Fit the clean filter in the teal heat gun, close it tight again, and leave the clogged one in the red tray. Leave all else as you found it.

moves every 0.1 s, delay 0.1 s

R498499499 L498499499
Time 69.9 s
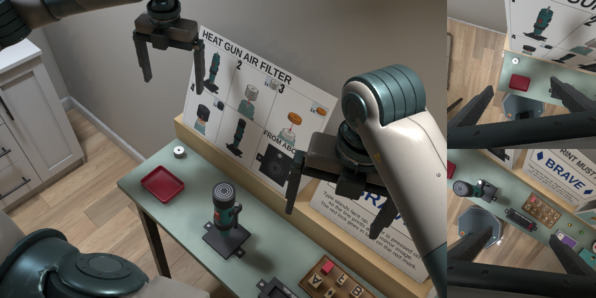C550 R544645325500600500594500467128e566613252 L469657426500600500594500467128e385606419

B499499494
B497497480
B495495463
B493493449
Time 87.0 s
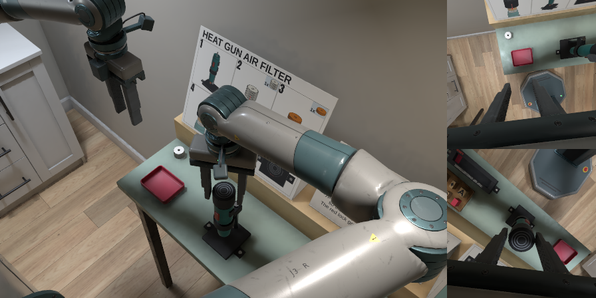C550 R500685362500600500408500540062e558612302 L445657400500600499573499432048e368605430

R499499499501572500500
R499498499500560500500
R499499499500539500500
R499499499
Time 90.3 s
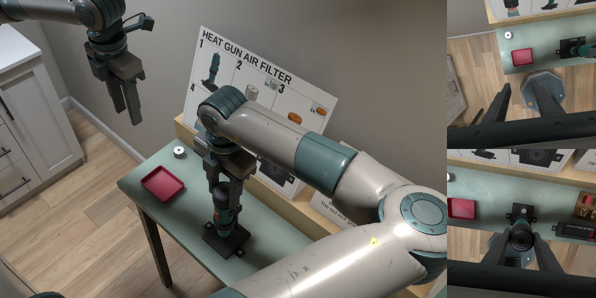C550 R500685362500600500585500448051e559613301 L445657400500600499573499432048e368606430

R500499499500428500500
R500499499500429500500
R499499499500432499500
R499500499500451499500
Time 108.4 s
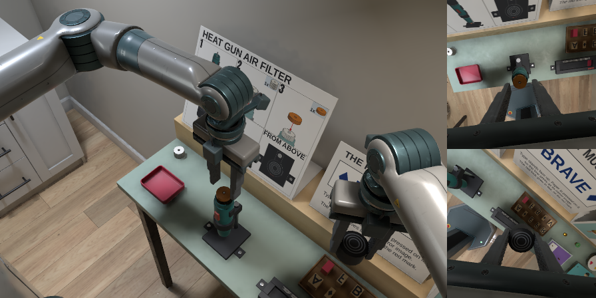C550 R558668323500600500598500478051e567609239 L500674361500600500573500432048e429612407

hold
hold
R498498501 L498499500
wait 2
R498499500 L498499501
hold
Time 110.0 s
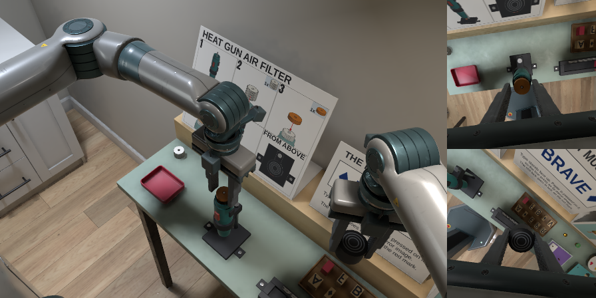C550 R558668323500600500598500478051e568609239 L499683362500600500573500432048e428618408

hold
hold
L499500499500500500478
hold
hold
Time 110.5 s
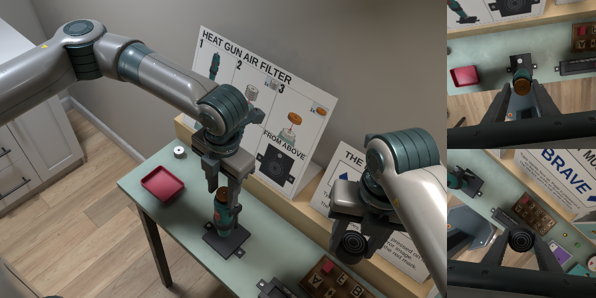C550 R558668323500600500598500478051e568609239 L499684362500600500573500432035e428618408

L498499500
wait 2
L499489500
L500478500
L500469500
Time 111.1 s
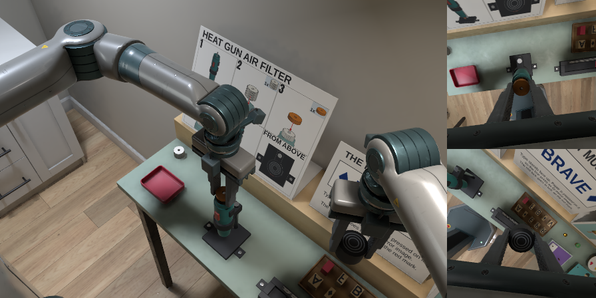C550 R558668323500600500598500478051e568609239 L499683362500600500573500432034e428617408

L498466501
L491468507
L481472516
L467481528e467489522
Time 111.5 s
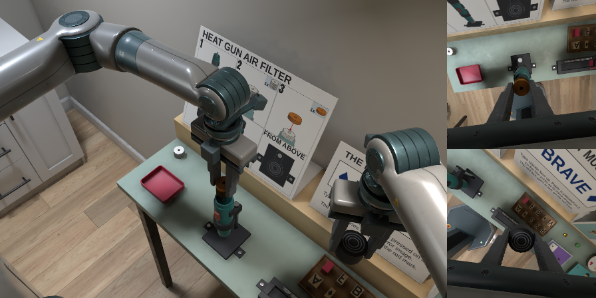C550 R558668323500600500598500478051e568609239 L498672363500600500573500432034e426611410

L455492539e454495529
L449504546
L447513549
L449524548
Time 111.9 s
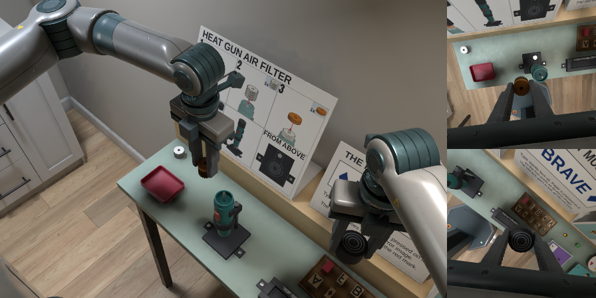C550 R558667323500600500598500478051e568609239 L485670376501600500573500432034e409611420

L451532545
L454539543
L456542542
L459546540
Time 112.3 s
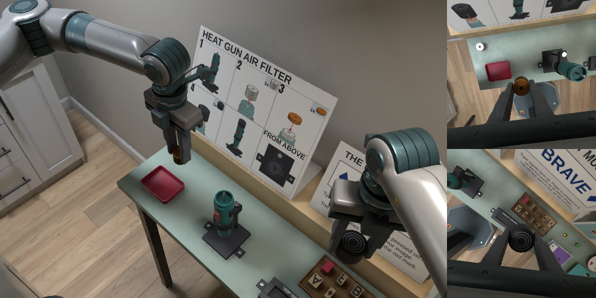C550 R558668323500600500598500478051e567609239 L470681390500600500573500432034e391619427

L463549536
L469552529e462528505
L475553522e471527502
L482556514
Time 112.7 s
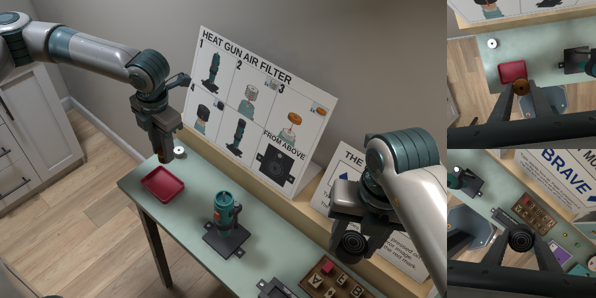C550 R558668323500600500598500478051e567609239 L459697402500600500573500432034e377628429

L489556509
L493552505
L495544503
L496529501
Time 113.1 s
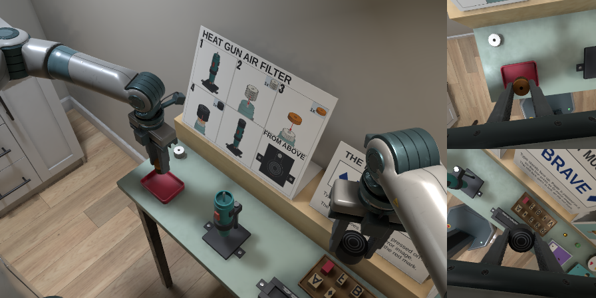C550 R558668323500600500598500478051e567609239 L455715405499600500573500432034e374638428

hold
hold
hold
hold
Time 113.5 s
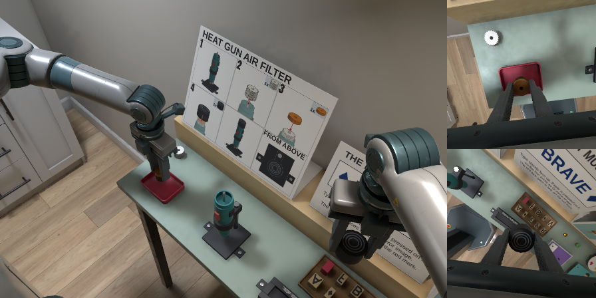C550 R558668323500600500598500478051e567609239 L455720405500600500573500432034e374640427

hold
L499509500
L499518500
L499524500
L499523500
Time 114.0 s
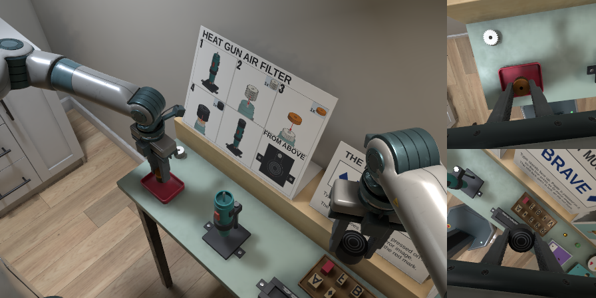C550 R558668323500600500598500478051e567609239 L455724405500600500573500432034e374643426

L498519500
L498514500
Le501502499
hold
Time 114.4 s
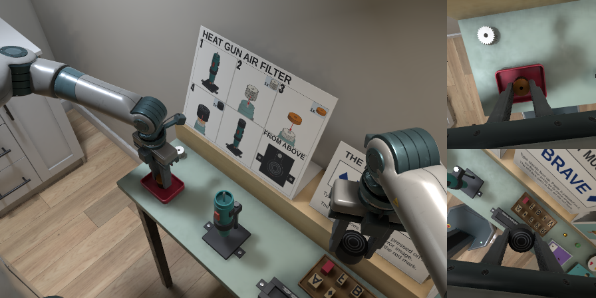C550 R558668323500600500598500478051e567609239 L455730405500600500573500432034e374646426

hold
hold
hold
hold
L498500500500500500514
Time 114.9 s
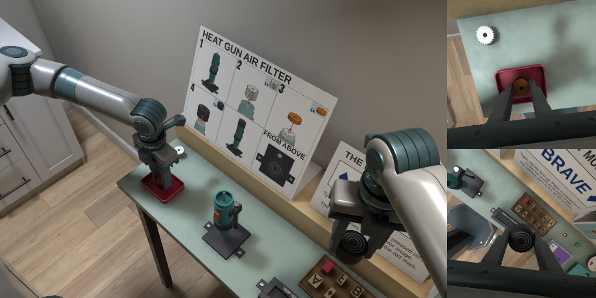C550 R558668323500600500598500478051e567609239 L455730405500600500573500432034e374645426

L498500500500500500513
hold
hold
L499497500
L499486500
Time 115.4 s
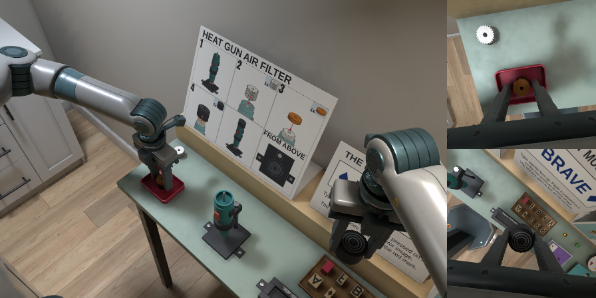C550 R558668323500600500598500478051e567609239 L455731405500600500573500432047e374645426

L499471500
L499454504
L501445510
L507452527e502471506
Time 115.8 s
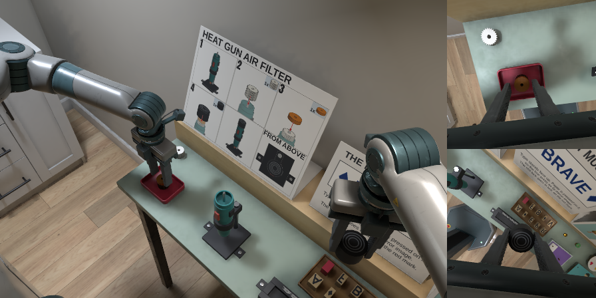C550 R558668323500600500598500478051e567609239 L455721406500600500573500432047e373639427

L514468544e506476504
L518482559
L519493565
L517509560
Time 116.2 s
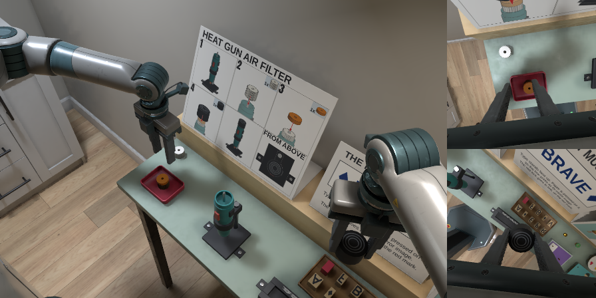C550 R558668323500600500598500478051e567609239 L459711420500600500573500432047e376633428

L514523549
L508533531
L503535516
L499526506
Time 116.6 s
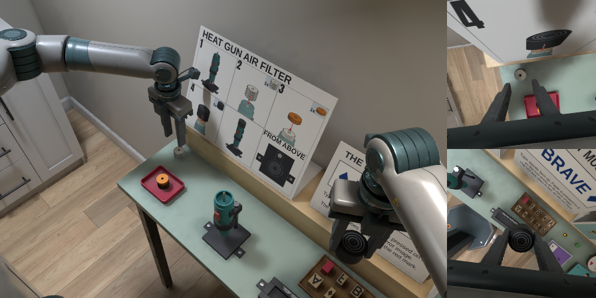C550 R558668323500600500598500478051e567609239 L464718435499600499573500432047e380637427

L498515501
hold
hold
L499500500
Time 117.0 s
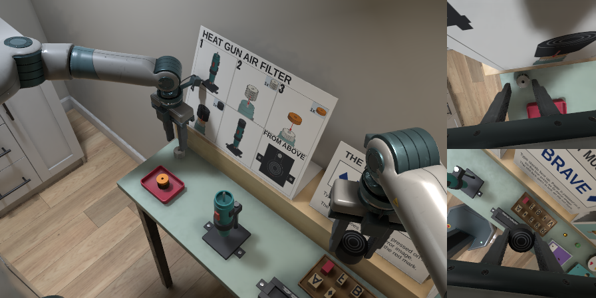C550 R558668323500600500598500478051e567609239 L464723436500600500573500432047e380640426

hold
L499504500
L500514499
L500521498e506510496
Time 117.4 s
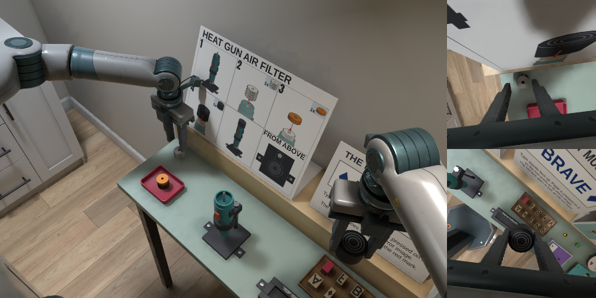C550 R558668323500600500598500478051e567609239 L464724436500600500573500432047e381640426

L499524499e506511496
L499519499
L499511500
hold
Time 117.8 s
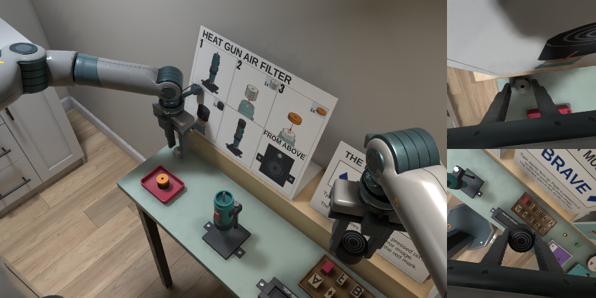C550 R558668323500600500598500478051e567609239 L464731436500600500573500432047e382643425

hold
L499500499
L499500499500500500478
hold
hold
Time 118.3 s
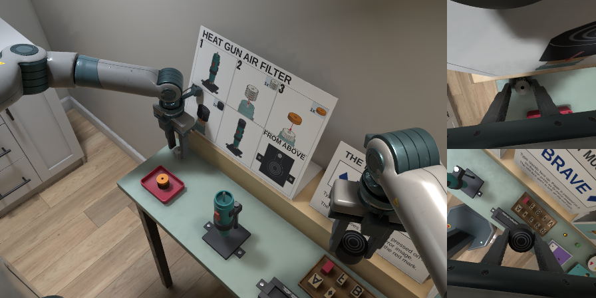C550 R558668323500600500598500478051e567609239 L464732436500600500573500432033e382644425

hold
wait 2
L498484499
L499468498
L499449497
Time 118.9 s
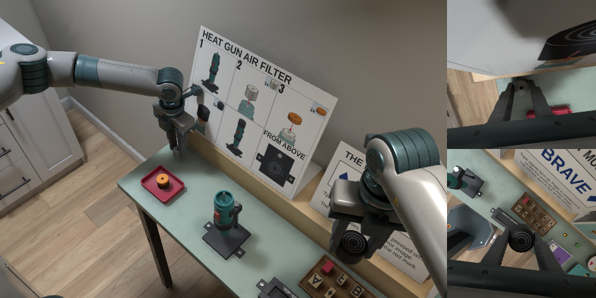C550 R558668323500600500598500478051e567609239 L464728435500600500573500432033e381642426

L499437496
L501430494e499464506
L505427489e504461505
L511430479e511464502
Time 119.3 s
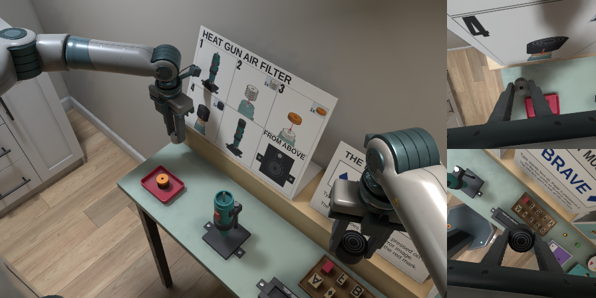C550 R558667323500600500598500478051e567609239 L465707434500600501573500432033e380631428

L516437467e517467500
L521447455
L524456446
L526462441
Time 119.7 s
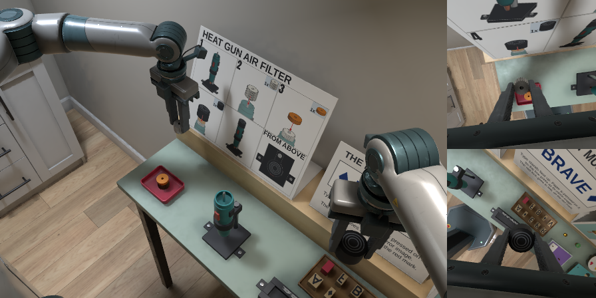C550 R558668323500600500598500478051e567609239 L471689421500600501573500432033e386621428

R498498500 L527465439
L528467439
L528467438e542481485
L528470438
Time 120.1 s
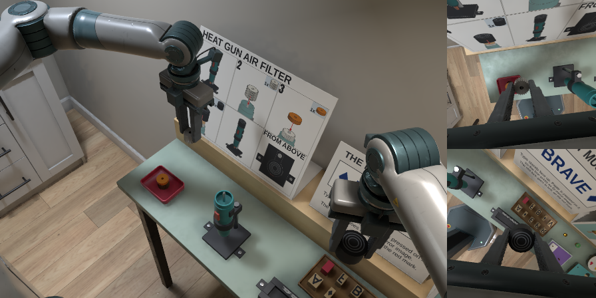C550 R558667323500600500598500478051e567609239 L481678402500600501573501432033e399616424

L527473436
L528478436
L530484435
L531490435
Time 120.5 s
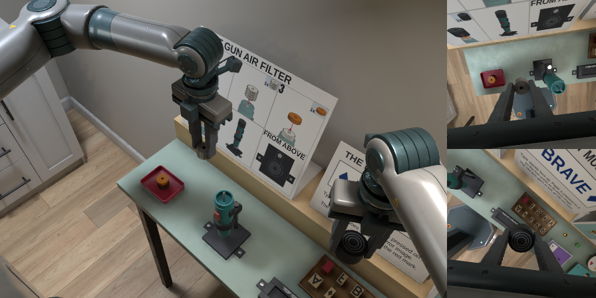C550 R558667323500600500598500478051e567610239 L491671381499600501573501432033e414611417

L531496438
L524506450
L515514465
L506514481e513508491
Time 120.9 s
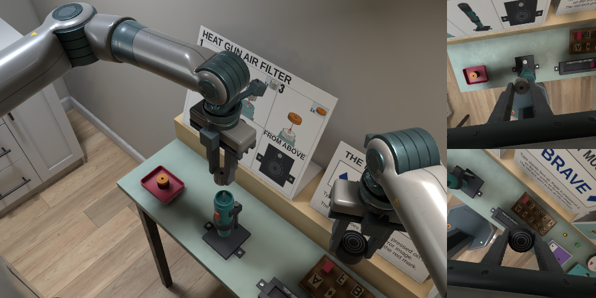C550 R558668323500600500598500478051e568610239 L500672364499600501573501432033e428611408

Le506504496
hold
hold
L499500499
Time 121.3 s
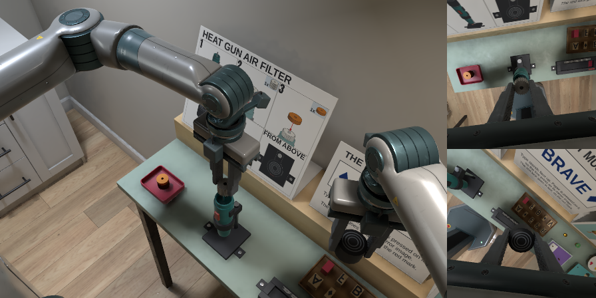C550 R557667323500600500598500478051e568609239 L500674362500600500573500432033e429612407

hold
hold
hold
L497501500
L495503500
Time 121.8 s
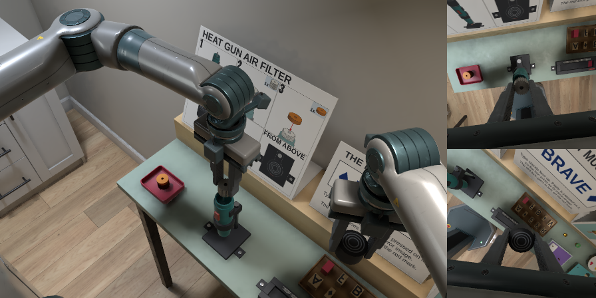C550 R558668323500600500598500478051e568609239 L501674362500600500573500432033e429612407

L496505500
L497506500
L498506500
L498507500
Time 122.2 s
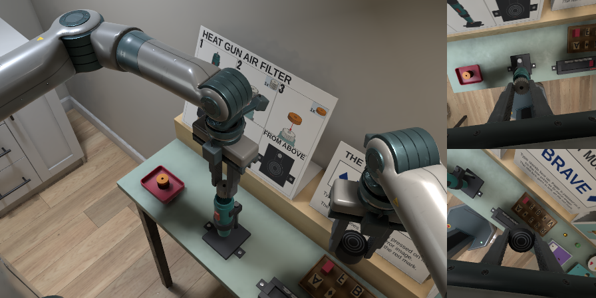C550 R558667323500600500598500478051e568609239 L500676362500600500573500432033e428613408

L498507500500500499500
L498507500
L498506500
L498506500
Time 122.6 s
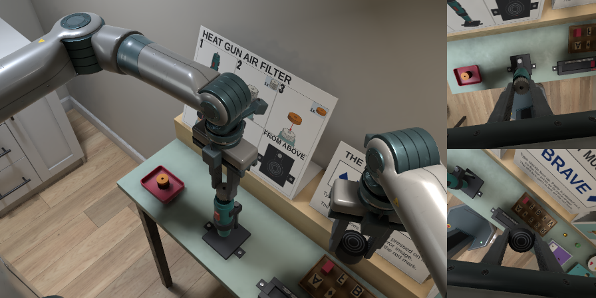C550 R558667323500600500598500478051e568609239 L500678362500600500573500432033e428615408

L498506500
L498506500
L498505500
hold
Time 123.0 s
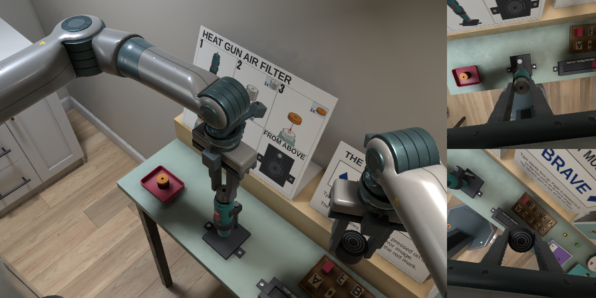C550 R558667323500600500598500478051e568609239 L500681362500600500573500432033e428616408

L499502500
L499502500
L498499500
hold
hold
